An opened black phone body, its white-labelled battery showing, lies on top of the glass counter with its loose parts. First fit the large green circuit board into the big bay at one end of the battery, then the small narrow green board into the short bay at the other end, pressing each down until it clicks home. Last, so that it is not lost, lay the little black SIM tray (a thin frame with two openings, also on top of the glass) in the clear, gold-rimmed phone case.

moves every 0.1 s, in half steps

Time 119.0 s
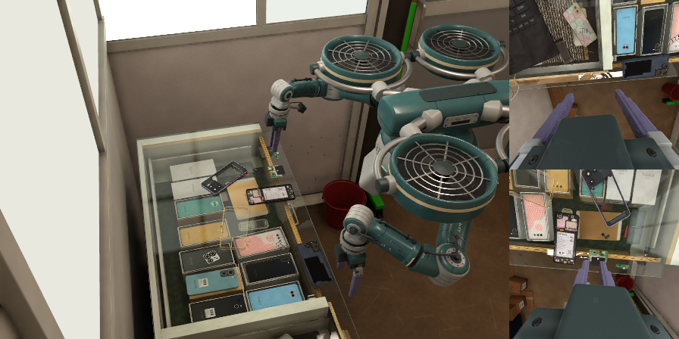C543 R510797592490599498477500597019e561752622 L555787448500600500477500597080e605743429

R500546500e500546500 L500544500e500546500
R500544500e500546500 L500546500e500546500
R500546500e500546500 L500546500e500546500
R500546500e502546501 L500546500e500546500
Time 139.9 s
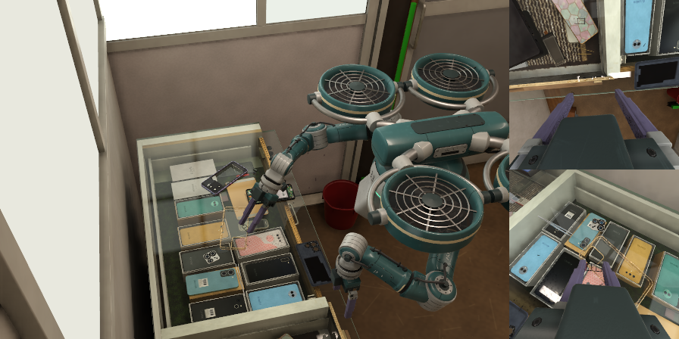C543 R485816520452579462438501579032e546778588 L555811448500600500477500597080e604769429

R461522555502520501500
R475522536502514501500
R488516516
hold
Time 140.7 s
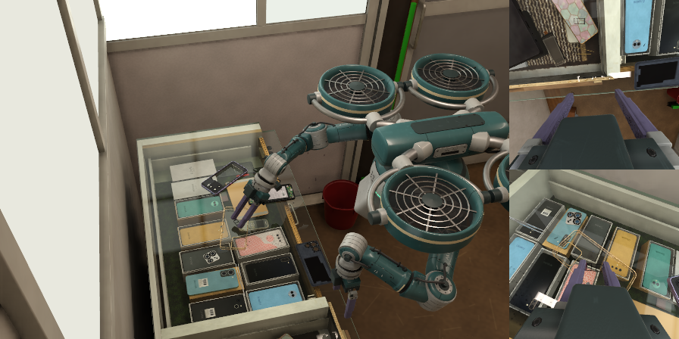C543 R479821529448579468447499585032e546780590 L555811448500600500477500597080e604769429

R496522492
R498516496
R500510500
R500506500
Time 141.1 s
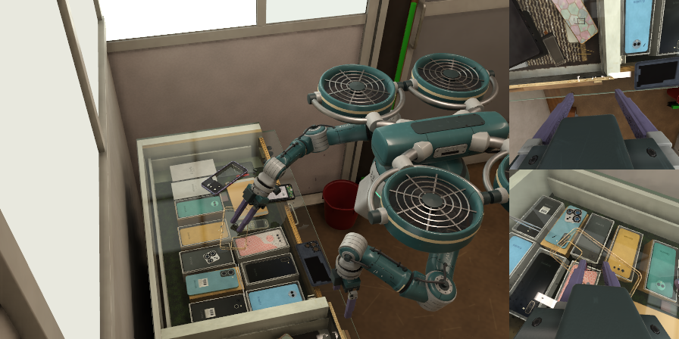C543 R479825528448579468447499585032e547781589 L555811448500600500477500597080e604769429

R500504500
hold
hold
hold
R500500500498502499514
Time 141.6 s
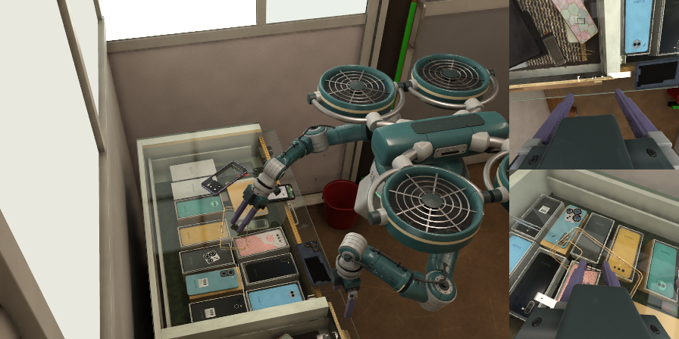C543 R479825528448579468447499585032e547781589 L555811448500600500477500597080e604769429

R500500500500502500511
R500500500500500500500
hold
hold
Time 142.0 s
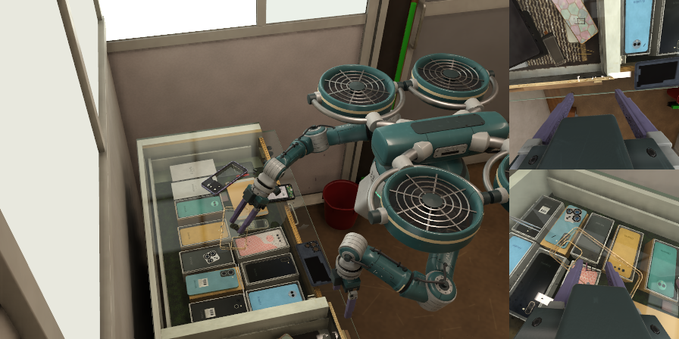C543 R479825528448579468447500585043e547781589 L555811448500600500477500597080e604769429

hold
R500492500
R500480500
R502466501
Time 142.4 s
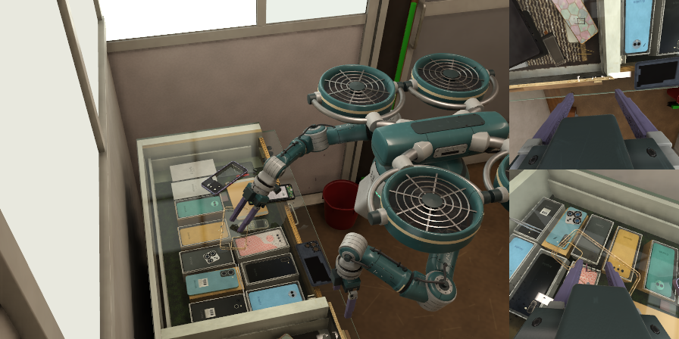C543 R479823528448579468447500585043e546781589 L555811448500600500477500597080e604769429

R504456501
R512442504
R523430509
R537430517e498468533
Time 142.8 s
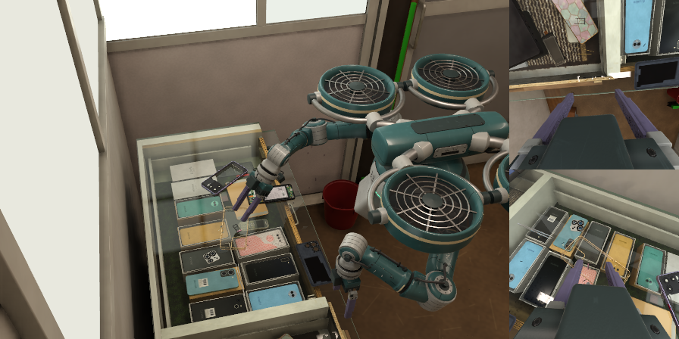C543 R481812529448579468447500585043e546776591 L555811448500600500477500597080e604769429

R553442523
R560462526
R555490522
R540506516
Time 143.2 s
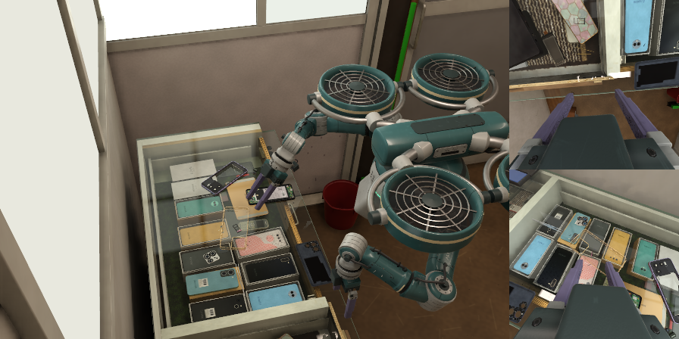C543 R494804534447579468447500585043e547773600 L555811448500600500477500597080e604769429

hold
hold
hold
hold
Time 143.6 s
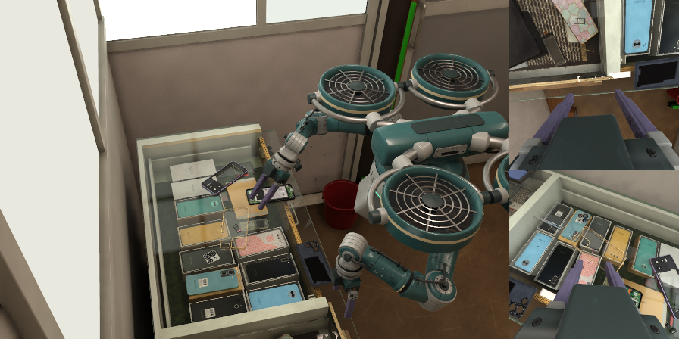C543 R495804534448579468447500585043e548774602 L555811448500600500477500597080e604769429

hold
hold
hold
hold
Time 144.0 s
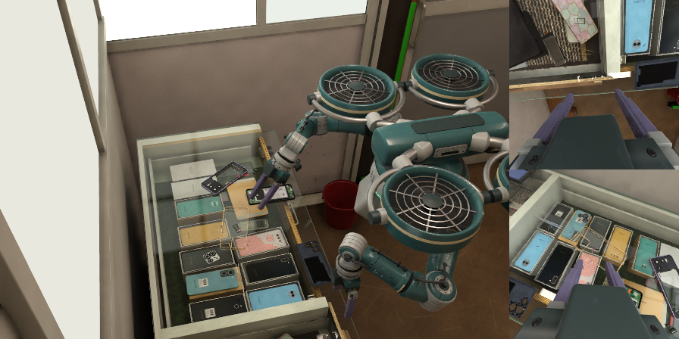C543 R495804534448579468447500585043e548774602 L555811448500600500477500597080e604769429

hold
hold
hold
hold
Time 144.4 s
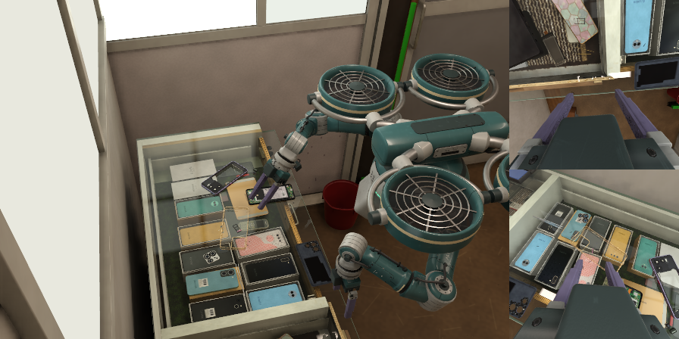C543 R495804534448579468447500585043e548774602 L555811448500600500477500597080e604769429

done
